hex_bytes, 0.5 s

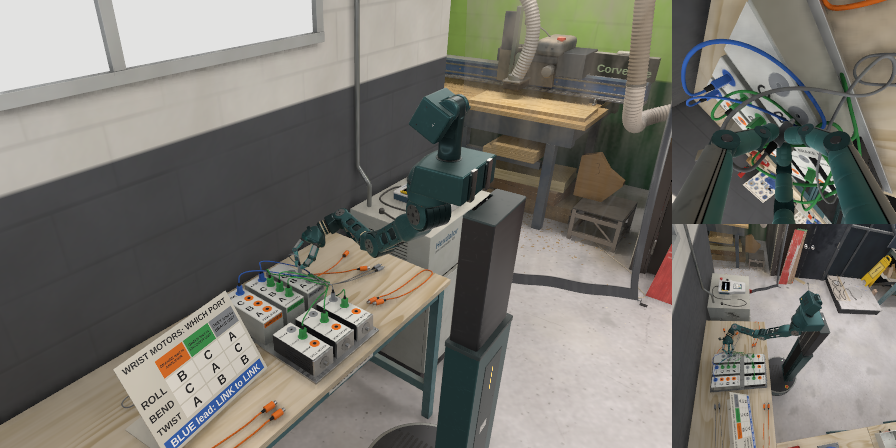R -158 1095 1673, -43 74 -51, 90 32 -30, 11, tips 0 -16 152, 8 5 149, -14 8 152. Base. Camera 1252, -1 48 88, 100 2 0

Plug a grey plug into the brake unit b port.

82481282B7F07F47EDFFF800800800800800800800800800800800800
